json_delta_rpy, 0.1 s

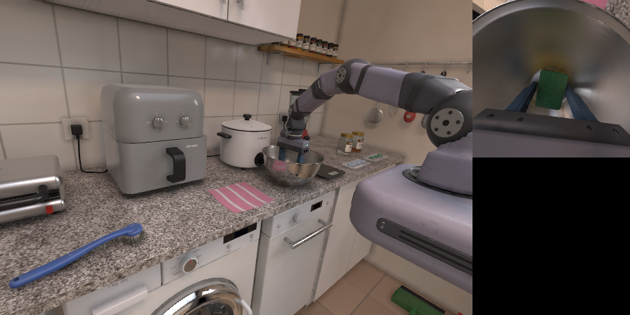R 573 -236 25, -1 0 -100, 100 4 -1, 76. Camera 2 533 389, 73 -61 -31, -62 -78 7

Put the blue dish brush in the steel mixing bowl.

{"arm": {"position": {"x": -0.1, "y": -0.1, "z": 4.6}}}
